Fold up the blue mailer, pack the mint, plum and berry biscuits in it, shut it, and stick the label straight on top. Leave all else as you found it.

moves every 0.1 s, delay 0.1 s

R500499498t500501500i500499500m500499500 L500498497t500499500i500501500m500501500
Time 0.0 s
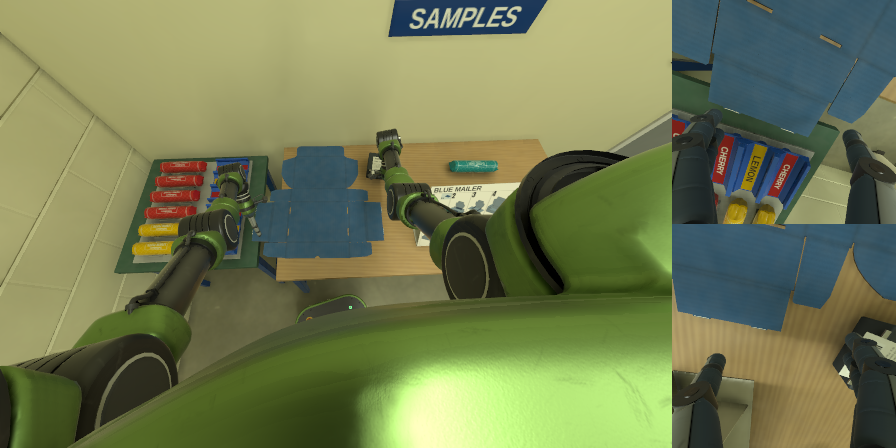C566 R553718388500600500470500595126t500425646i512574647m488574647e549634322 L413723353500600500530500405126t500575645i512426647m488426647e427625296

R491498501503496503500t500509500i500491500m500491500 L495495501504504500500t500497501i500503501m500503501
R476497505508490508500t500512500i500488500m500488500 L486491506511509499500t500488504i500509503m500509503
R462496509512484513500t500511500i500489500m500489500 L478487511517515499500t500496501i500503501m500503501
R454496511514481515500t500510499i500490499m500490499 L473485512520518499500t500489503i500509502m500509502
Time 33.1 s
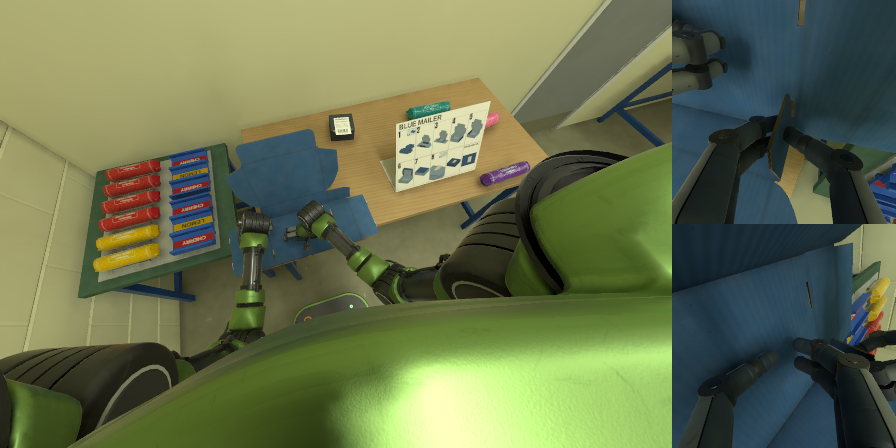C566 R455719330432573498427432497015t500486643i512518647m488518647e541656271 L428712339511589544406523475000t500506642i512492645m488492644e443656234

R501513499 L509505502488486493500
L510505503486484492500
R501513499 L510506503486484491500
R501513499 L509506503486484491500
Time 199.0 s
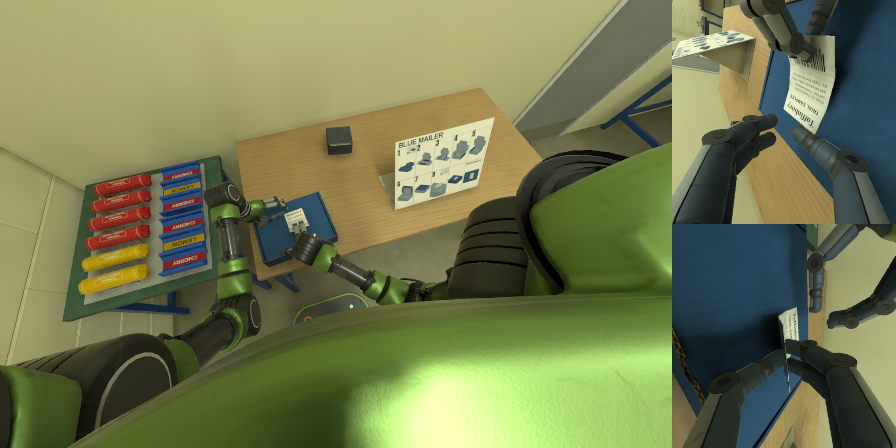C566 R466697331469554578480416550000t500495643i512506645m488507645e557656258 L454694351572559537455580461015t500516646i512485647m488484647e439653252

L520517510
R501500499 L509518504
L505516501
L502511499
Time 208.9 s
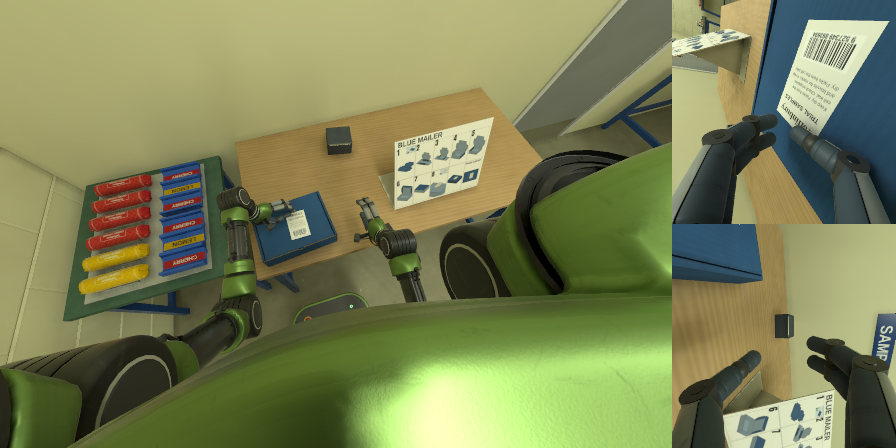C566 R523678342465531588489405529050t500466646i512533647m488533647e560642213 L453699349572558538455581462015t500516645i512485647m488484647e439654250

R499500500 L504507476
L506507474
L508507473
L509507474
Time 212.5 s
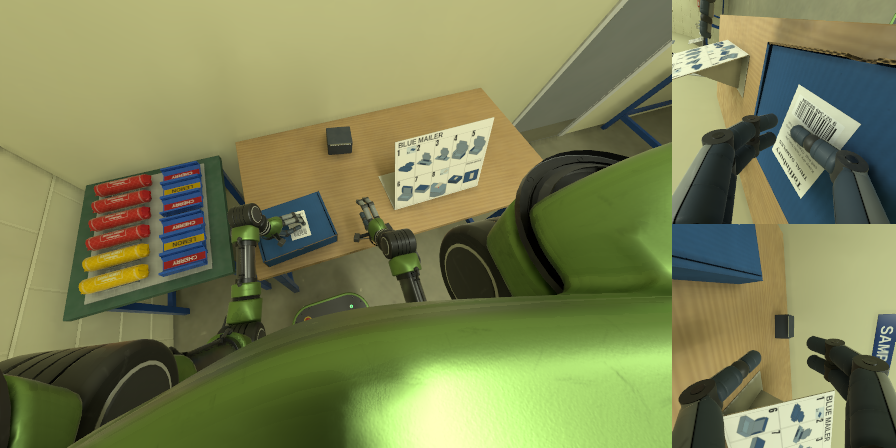C566 R523678342465531588488405529050t500466646i512533647m488533647e560642213 L466700333572558538454581462014t500516646i512485647m488484647e443656233

hold
hold
Lt500516503
hold
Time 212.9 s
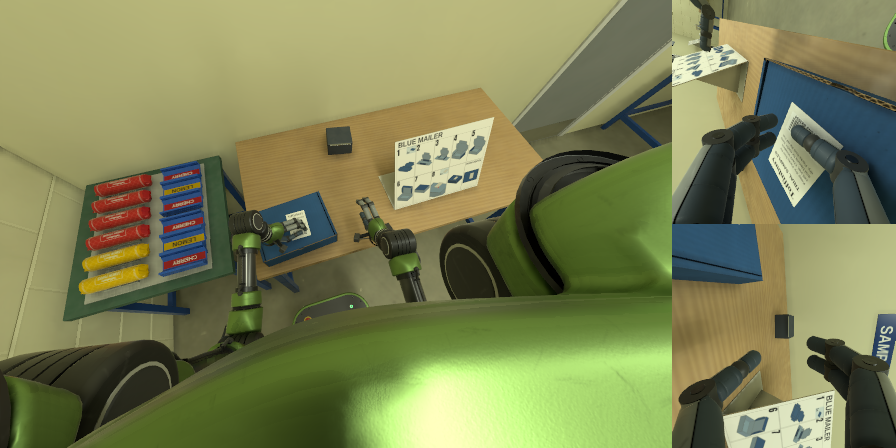C566 R523678342465531588488405529050t500466646i512533647m488533647e560642213 L467700330572558538454581462015t500516646i512485647m488484647e444656230

L501505497
L501498497t500518503i500498500m500499500
L501486497
L495476495500498499500t500520502i500496500m500496500
L483471492501496498500
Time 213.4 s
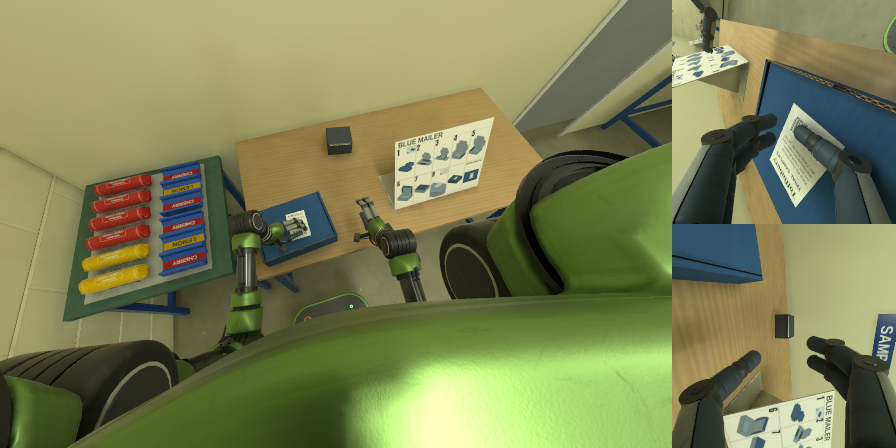C566 R523678342465531588488405529050t500466646i512533647m488533647e560642213 L466696330572558538455580461031t500531648i512483647m488483647e443656230

L469473487503493496500t500500499i500495500m500495500
L457478482504490495500t500490498i500497500
L449483479506488494500t500490498i500495500m500495500
L446486477506487493500t500493498i500497500
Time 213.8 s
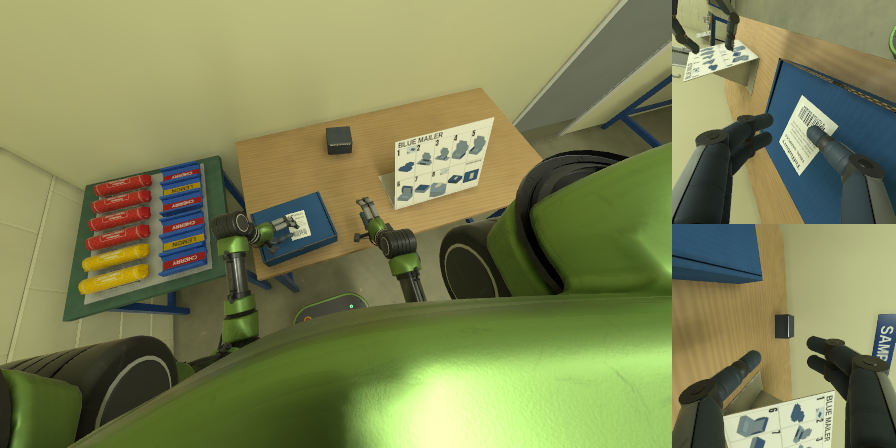C566 R523678342465531588488405529050t500466646i512533647m488533647e560642213 L454687325570553548463584461032t500528647i512478647m488478647e445656224

L445487477506487493500t500499499i500495500m500495500
L445487478506487493500
L445487478506487494500t500504500i500495500m500496500
L445487478506487494500
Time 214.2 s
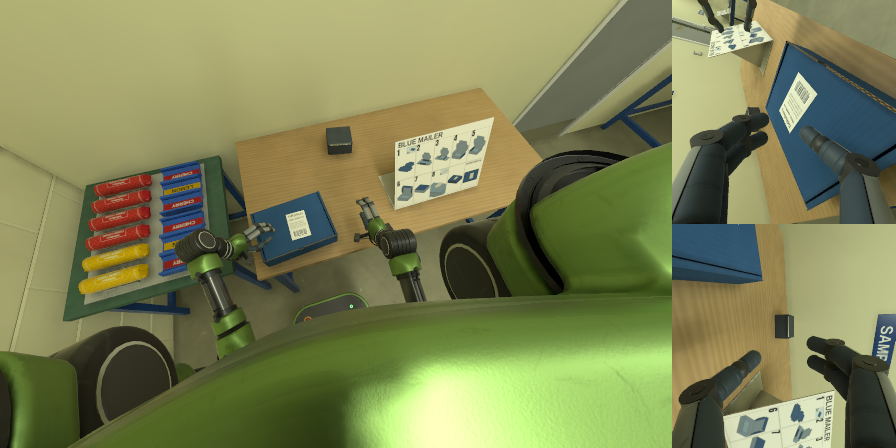C566 R524678342465531588488405529050t500466646i512533647m488533647e560642213 L437683319567544560475589462035t500527646i512474647m488474647e450656220

L445487478506487494500t500505500i500496500m500496500
L445487478506487494500
L445487478506487493500t500504500i500496500m500495500
L444487478506486493500
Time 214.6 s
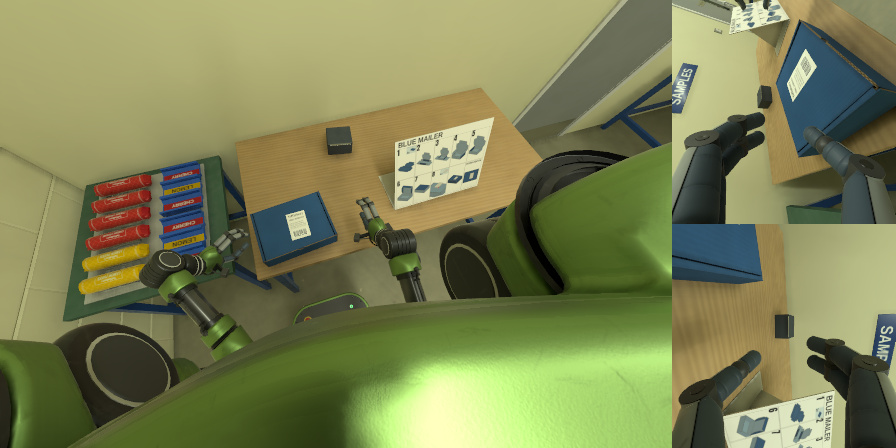C566 R523678342465531588488405529050t500466646i512533647m488533647e560642213 L418679311559535573487593466044t500532646i512470647m488470647e452656223

L454489482505489495500
L472493489503493497500
hold
hold
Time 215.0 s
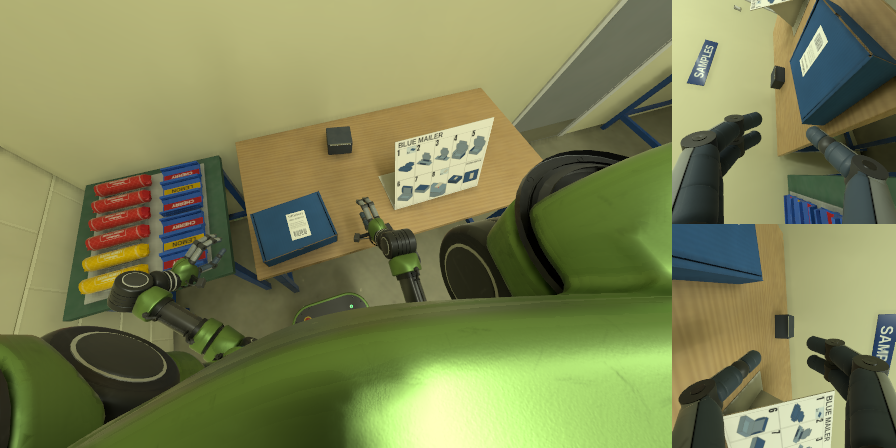C566 R524678342465531588488405529050t500466646i512533647m488533647e560642213 L404675306552527581497595470049t500533646i512468647m488467647e450656226

hold
hold
hold
L500500500
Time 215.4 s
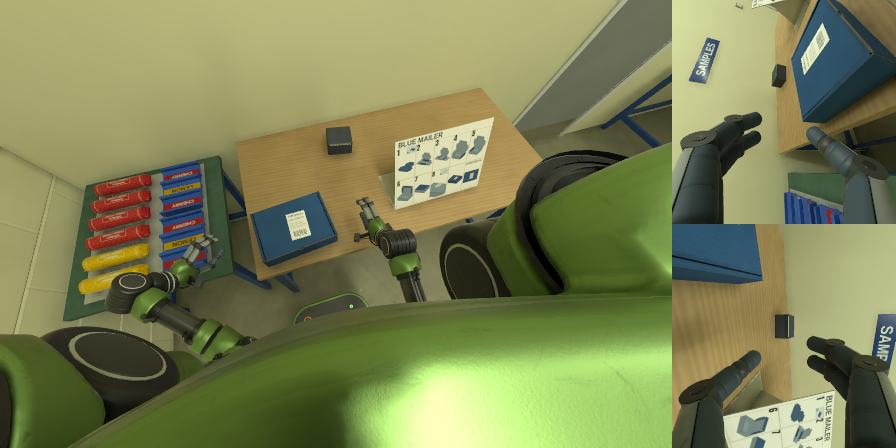C566 R524678342465531588488405529050t500466646i512533647m488533647e560642213 L403675306552527581497595470049t500533646i512468647m488467647e450656226

L500500501
hold
hold
hold
hold
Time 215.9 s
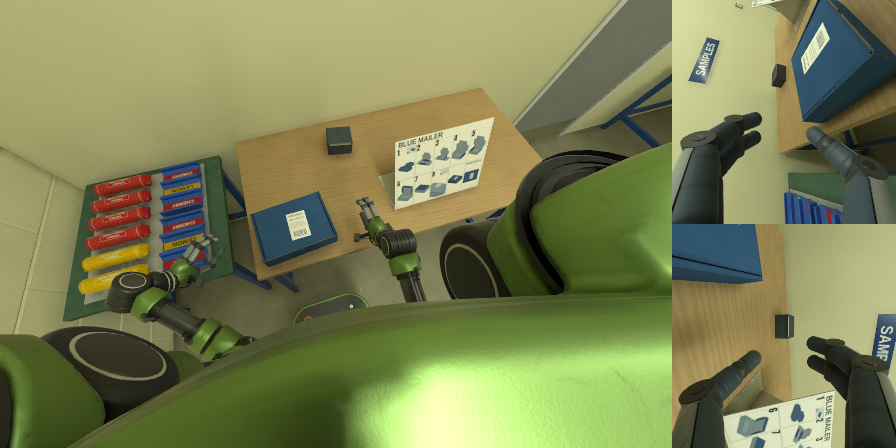C566 R524678342465531588488405529050t500466646i512533647m488533647e560642213 L403675306552527581497595470049t500533646i512468647m488467647e450656226

hold
hold
hold
hold
